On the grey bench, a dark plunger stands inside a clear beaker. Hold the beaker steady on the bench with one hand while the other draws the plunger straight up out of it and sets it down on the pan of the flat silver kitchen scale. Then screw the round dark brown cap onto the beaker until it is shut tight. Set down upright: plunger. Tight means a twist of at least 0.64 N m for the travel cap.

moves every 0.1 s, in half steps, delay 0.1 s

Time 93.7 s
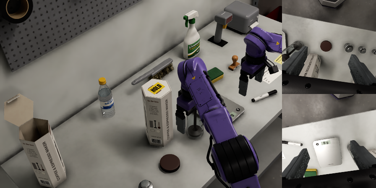C543 R590751522502600499427501432094e669722511 L528735466500600500427500431094e543677383

hold
R497500500 L500504503500508503500
R493502500502498501500 L503514510504520508500
R486504502502494501500 L505530521508540516500
R479506502503492502500 L505550534513566527500
R468508504502488504500 L507564545518588536500
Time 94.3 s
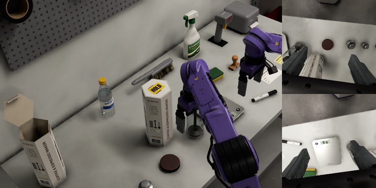C543 R588752522502600499428501430094e668722511 L529739468494600504417497445094e544677383

R456510505504486505500 L510574554521604543500e486502495
R445512507505482506500 L512578558521614550500e484504498
R437514508507478508500 L516578559516616556500e488506503
R431516509506476509500 L518578560512616561500
R429520510506476509500 L521578563508614568500
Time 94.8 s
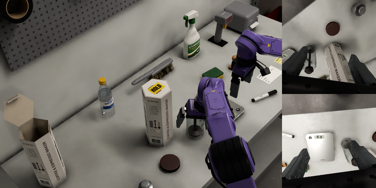C543 R578754524498600503437501422094e661722512 L530754479473592527405469510094e541678384

R429520510507476510500 L523580564506610574500
R427522511507474510500 L526580563505608578500e556506549
R427520511507474510500 L524580562500604582500e550516557
R426520510506474512500 L524580562496600586500e516534566
R424518509506474512500 L524582562494594592500e496550576
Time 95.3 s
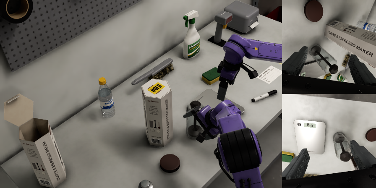C543 R564758526491599506451500413094e651724513 L534769491458573554460432561094e548681393

R424520509505474511500 L526580563494590597500e475568581
R426520510505474511500 L529578566494582602500e463588587
R427520508505476511500 L532576565494576607500e455610591
R431518509505476511500 L533574566495566612500e452632593
R435516507505478511500 L534576565494558617500e452652589
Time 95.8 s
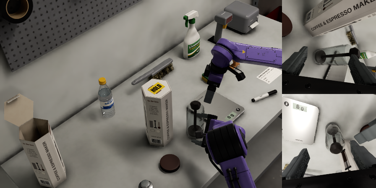C543 R550762528483598506467500406094e641727512 L538785503452546575543438566094e542697410

R444514506503480510500 L532574561495550618500e458666578
R454510506501484508500 L531572555495544615500e465668561
R465508504502488507500 L527562544497536599500e477646542
R474504501502492504500 L522548534499528579500e486616527
R484502501502494504500 L513532522501518553500e486582512
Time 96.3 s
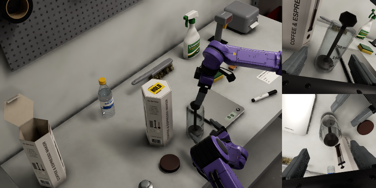C543 R541764529478597506477500403094e635728511 L543798513454515587587489548094e536726421

L507518510500510530500e495544506
L502508504e496522502
hold
R500500500500500500500
hold
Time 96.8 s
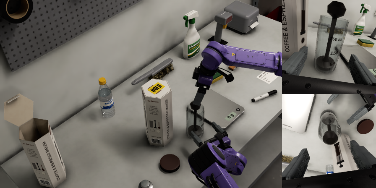C543 R540764529477597506478500402094e635729511 L544800515456509589590501544094e535731422

R498500499500500500472
R498504499 L496502505
R498510499500500497500 L495504511
R498520499 L489506525
R497532498499500494500 L483508537
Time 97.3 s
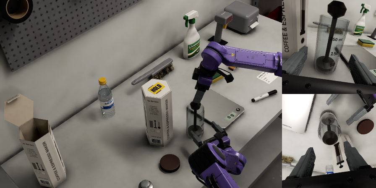C543 R539765529478597505478500402066e634729511 L543800516456509589590501544094e535732422

R494544498498500493500 L475512551
R492552497499500492500 L471514560e513536509
R491556496497500490500 L468514564e505548506
R491556496499500492500 L468514561e502550504
R492548497499500492500 L471510550
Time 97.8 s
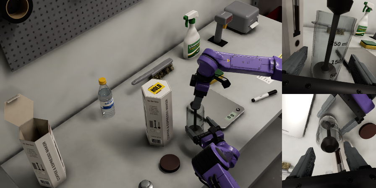C543 R538775528483598504479500402066e631732510 L538803527456509589590501544094e538739424

R494536498 L476506539
R497524498 L484502525
hold
hold
hold
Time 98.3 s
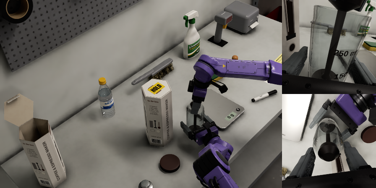C543 R537780528485599504479500402066e629734510 L535804533456509589590501544094e539742425

hold
R500500500500500500460 L502500501500500500460
R500500500500500500460 L502500501500500500460
R500498500500500500460 L501500498500500500460
R500500500500500500490 L501500498500500500490
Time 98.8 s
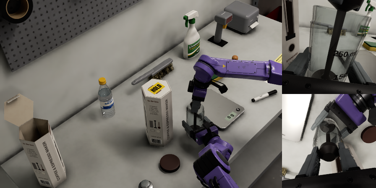C543 R537780528485599504479500402043e629734510 L535804533456509589590501544077e539743425

R500500500500500500490 L501500498500500500490
R500498500500500500490 L500500500500500500490
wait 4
R500492500
R500482500
R498460499
R498438499
R498410499
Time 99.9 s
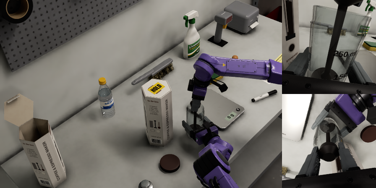C543 R537776528485599504479500402043e629732510 L535804533456509589590501544077e539742425

R498390499
R500376500
R500370500
R500366500
R502364501
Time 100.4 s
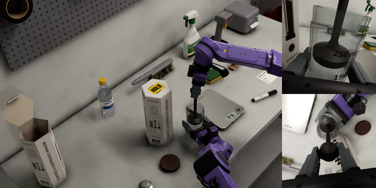C543 R537755528485599503479500402043e625720505 L535804533456509589590501544077e539742425

R507374510500502500500
R517392525502506501500
R534426552502512501500
R551458579502518501500
R565494597500522500500
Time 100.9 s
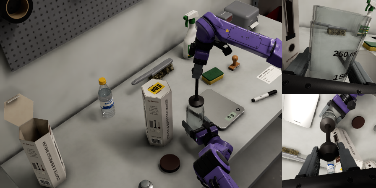C543 R540734533485599504475500403043e622710499 L535804533456509589590501544077e539743425

R572524605500524500500
R570556601501524498500
R565580594501522498500
R557598584500520500500
R553610576500518500500
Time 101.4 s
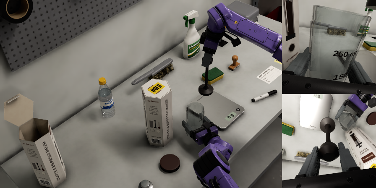C543 R553741552486599507461501408043e630716506 L535804533456509589590501544077e539742425

R548618567500516500500
R542620558500514500500
R532620541
R521612525500506500500
R512596511
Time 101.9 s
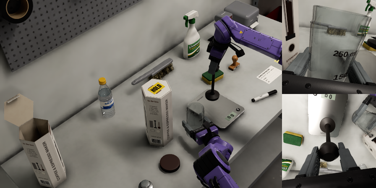C543 R561764564487599508452501412043e638727512 L535804533456509589590501544077e539742425

R505574504
R503550500
R501528498
hold
R501504498
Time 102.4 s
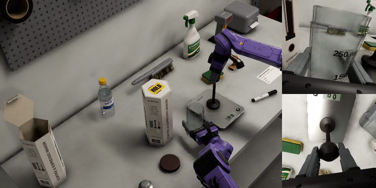C543 R562777565487599508451501413043e640732513 L535804533456509589590501544077e539742425

hold
hold
hold
R500502500500500500527
hold
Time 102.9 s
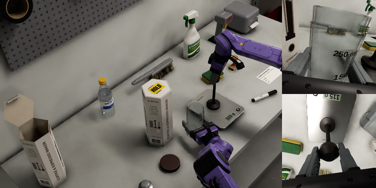C543 R562777565487599508451501413043e641732513 L535804533456509589590501544077e539742425

hold
hold
R501494498500500500524
R504482498
R503464492500496500500
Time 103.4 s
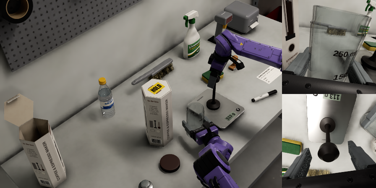C543 R562777565487599508451501413094e641732513 L535804533456509589590501544077e539742425

R503446482501488498500
R498440459504468495500
R489446430506442492500
R479460400510416490500
R470476379511394488500
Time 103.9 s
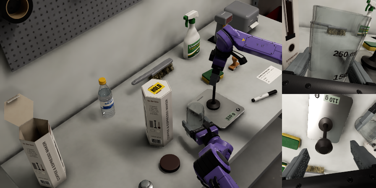C543 R562767558488599508469504405094e643727512 L535804533456509589590501544077e539743425

R466486364512380487500
R465492355512372487500
R461494350512368487500
R458496350511368488500
R449500353511368488500
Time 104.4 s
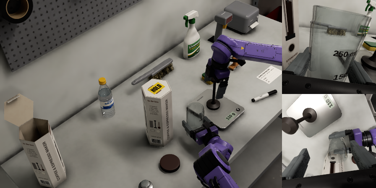C543 R555765531490599508547512413094e643722511 L535804533456509589590501544077e539743425

R437508362511368488500
R424516370510366490500
R412524376510366490500e406494469
R405526379507366490500e395500460
R402530384507368490500
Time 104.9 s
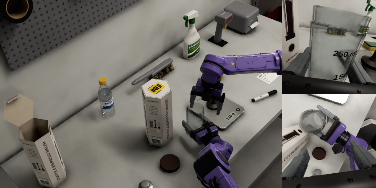C543 R541767505491599507598510483094e628719506 L535804533456509589590501544077e539742425

R403536392506368492500
R405544406505368494500
R408560430505370494500
R411580455504376495500
R417600479504394495500
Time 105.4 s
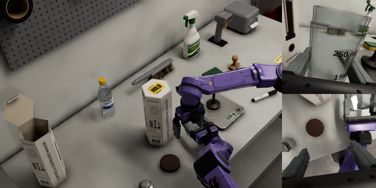C543 R523775486494600503575503566094e607722495 L535804533456509589590501544077e539742425

R424614496502416497500
R434620506501444498500
R449618509
R466602510
R480580507
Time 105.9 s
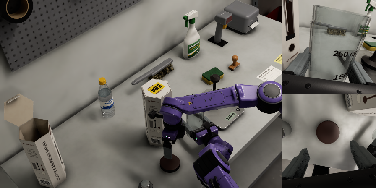C543 R510796485495600501538501593094e594735484 L535804533456509589590501544077e539742425

R491554506
hold
hold
hold
hold
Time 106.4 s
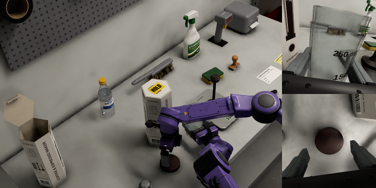C543 R509805486495600501537501593094e593739482 L535804533456509589590501544077e539742425

hold
R499508502
R499518502
R499536502
R500550500
R500562500
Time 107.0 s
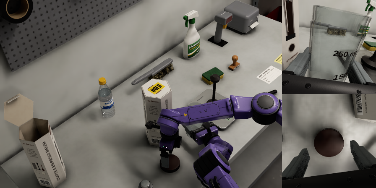C543 R508809486495600501537501593094e593742482 L535804533456509589590501544077e539742425

R500564500
R500554500
R500540500
R500524500
R500512500502500501460
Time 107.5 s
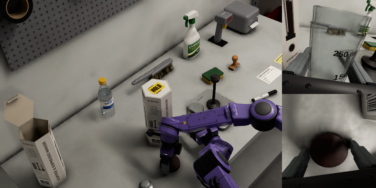C543 R508819486495600501537501593094e592747480 L535804533456509589590501544077e539742425

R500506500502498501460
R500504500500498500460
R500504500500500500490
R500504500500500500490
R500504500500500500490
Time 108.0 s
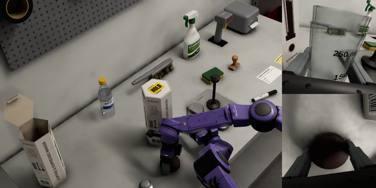C543 R508820486494600501537501593080e592748480 L535804533456509589590501544077e539742425

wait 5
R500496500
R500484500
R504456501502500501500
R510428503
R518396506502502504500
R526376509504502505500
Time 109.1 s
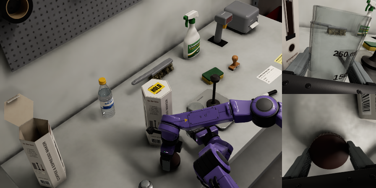C543 R509811486493600502537500593081e594742484 L535804533456509589590501544077e539742425

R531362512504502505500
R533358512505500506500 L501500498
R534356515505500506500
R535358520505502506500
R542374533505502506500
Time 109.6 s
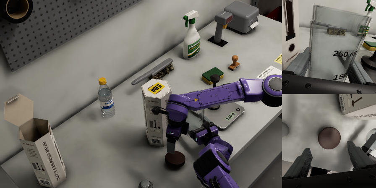C543 R515784489488599506538499593081e604726493 L535804533456509589590501544077e539742425

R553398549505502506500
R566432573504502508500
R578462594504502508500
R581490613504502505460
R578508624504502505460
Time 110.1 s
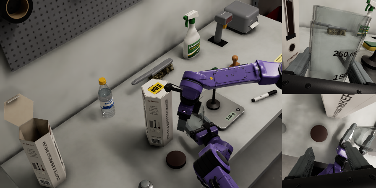C543 R527771503483598509539498592069e619719502 L535804533456509589590501544077e539742425

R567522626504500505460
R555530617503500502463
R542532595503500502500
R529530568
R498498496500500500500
